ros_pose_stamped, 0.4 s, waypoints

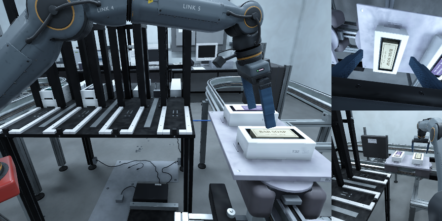R 739 -425 218, 22 -22 -95, 71 70 0, 128. Camera 186 -625 445, 60 70 -38, 75 -66 -3
pose: {position: {x: 0.7394, y: -0.4249, z: 0.2177}, orientation: {x: 0.383, y: 0.910, z: -0.059, w: 0.146}}
gripper: {position: 0.1277}

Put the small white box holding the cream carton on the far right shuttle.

pose: {position: {x: 0.7268, y: -0.4172, z: 0.2323}, orientation: {x: 0.378, y: 0.913, z: -0.061, w: 0.142}}
